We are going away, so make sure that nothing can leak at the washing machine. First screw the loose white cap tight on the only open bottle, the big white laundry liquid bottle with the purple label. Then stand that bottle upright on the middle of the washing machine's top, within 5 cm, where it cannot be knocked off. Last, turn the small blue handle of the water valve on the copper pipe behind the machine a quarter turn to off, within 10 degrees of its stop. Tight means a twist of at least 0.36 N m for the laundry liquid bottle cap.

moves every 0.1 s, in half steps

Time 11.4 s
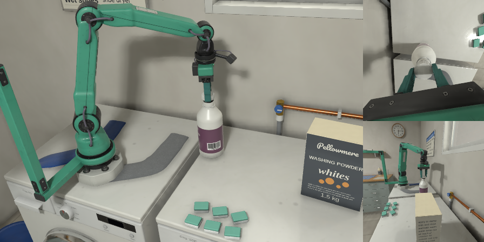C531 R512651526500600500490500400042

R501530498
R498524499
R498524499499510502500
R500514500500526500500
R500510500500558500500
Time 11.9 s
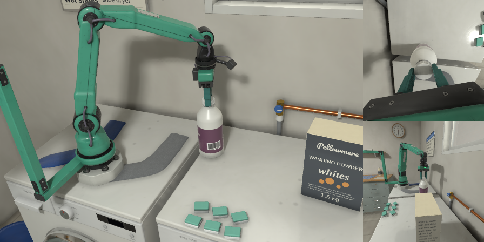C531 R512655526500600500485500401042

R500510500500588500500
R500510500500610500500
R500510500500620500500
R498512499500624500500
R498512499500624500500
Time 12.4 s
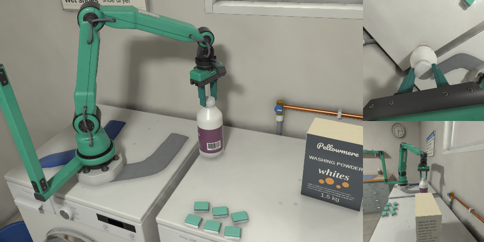C531 R512655526500600500421500438042

R499512502500624500500
R499512502500622500500
R499512502500622500500
R500512500500620500500
R500512500500622500500
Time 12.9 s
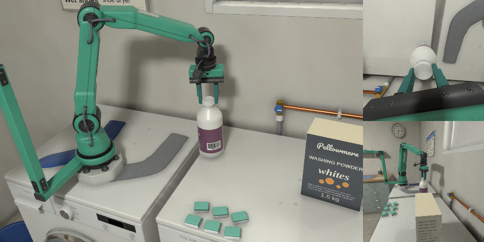C531 R512655526500600500403500523042

R500512500500622500500
R499512502500622500500
R499512502500622500500
R499512502500622500500
R498514499500622500500
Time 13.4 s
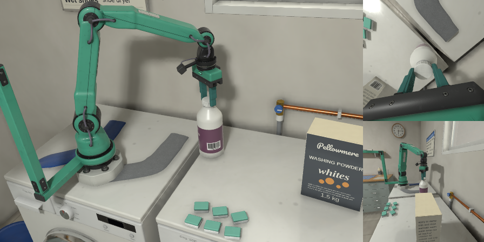C531 R512655526500600500457500590042

R498514499500622500500
R498514499500622500500
R500514500500622500500
R499514502500620500500
R499514502500620500500
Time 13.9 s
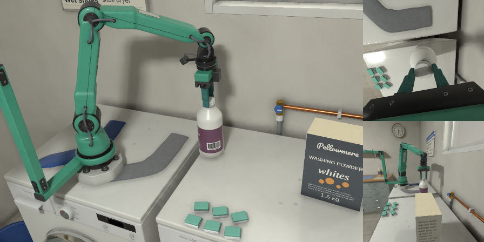C531 R512655526500600500544500590042

R500516500500620500500
R498516499500620500500
R498518499500620500500
R497522501500620500500
R500526500500622500500
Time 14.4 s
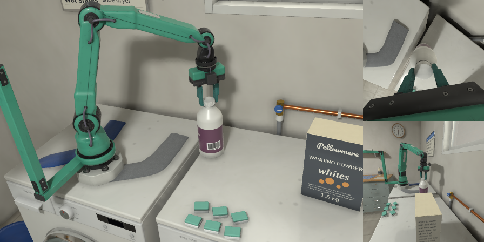C531 R512655526500600500597500524042

R498528499500622500500
R496528499500622500500
R494528500501620503500
R496518500501620503500
R496506500501616503500
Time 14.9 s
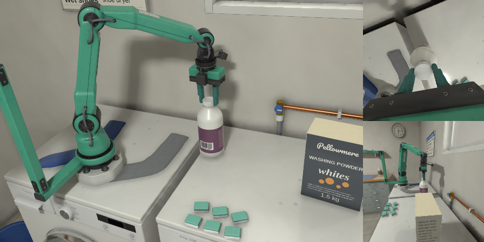C531 R512656526501600500580499440043

R496502499501590503500
R498498499499554502500
hold
hold
hold
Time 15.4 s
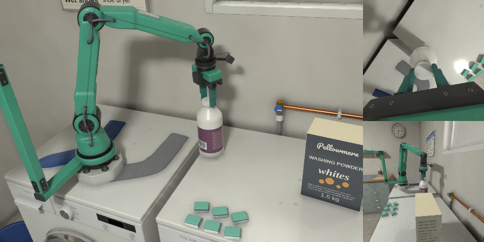C531 R512656526501600500550500413042

hold
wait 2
R500496500
hold
hold
R501492498500502500500
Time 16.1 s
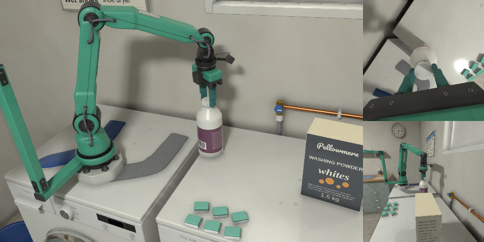C531 R512655526500600500550500413042

R504488495
R514480486500504500500
R527476474500508500500
R545478456500514500500
R563478439500518500500
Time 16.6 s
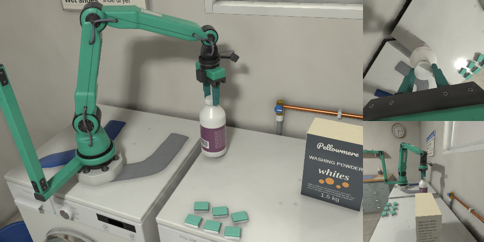C531 R516652522500600500546500411042

R580486422500520500500
R591492411500522500500
R598498405501522498500
R598500403501522498500
R598500403501520498500
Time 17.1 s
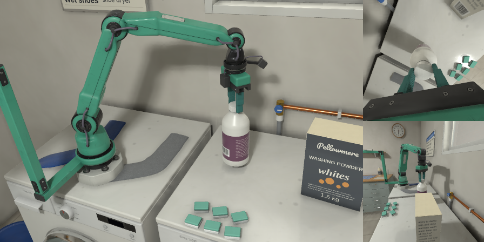C531 R534651504500600500531500405042

R598500405500520500500
R596500409500518500500
R590502413501516498500
R579506424499512497500
R564510437499510497500
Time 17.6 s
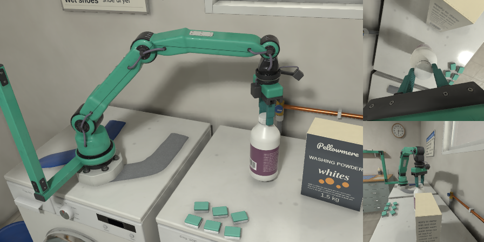C531 R554652484499600500518500402042

R545514457
R527516474500504500500
R515514489
R507512494500500500527
R503506497
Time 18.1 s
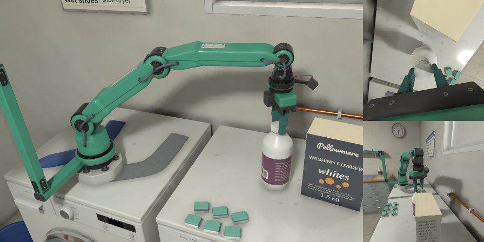C531 R561655478499600500515500401042

hold
hold
hold
hold
hold
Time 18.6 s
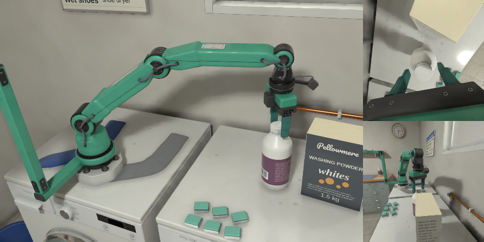C531 R561656478500600500516500401069

hold
R500502500
hold
hold
R500502500
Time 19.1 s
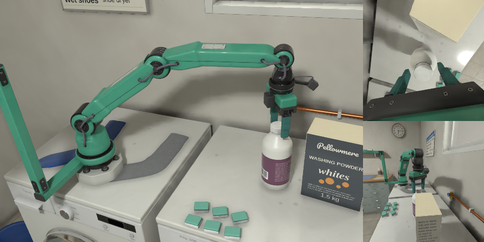C531 R561656478500600500516500401069

hold
hold
hold
R500490500
R499480502
R502466507500488496500
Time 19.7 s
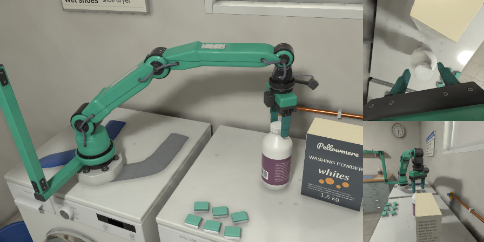C531 R561655478500600500516500401069

R503460514498472493503
R507458526495446485500
R511464539491420479497
R514474551486396475500
R516482558479382472492
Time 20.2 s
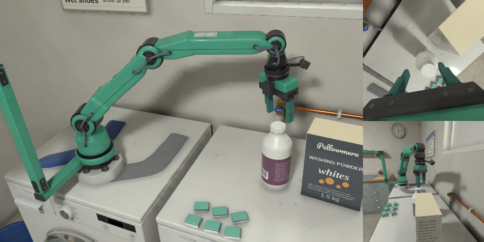C531 R562647484511599498555492417071

R516488562473374470500
R517490565468374468500
R517490565462374470500
R517490565456376470497
R517488567452378470507
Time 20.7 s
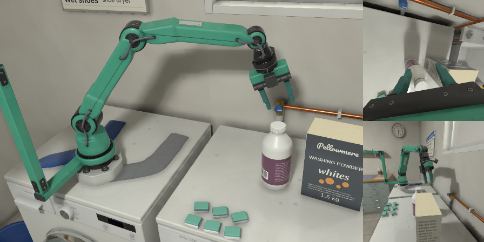C531 R566645497536593497593464499061

R517488567446380468500
R516492569443384471500
R514500568439386474500
R513512572436388483497
R509528575434388493500
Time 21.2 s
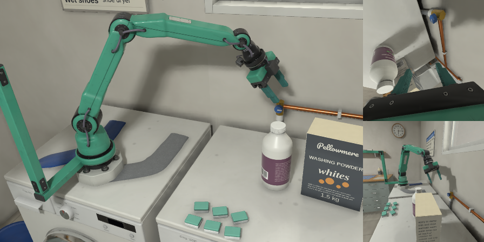C531 R570644512556583500548467582060

R509544576433386501497
R507560580434386510500
R506566582437384514500
R504570581440384517500
R503568579442384516500
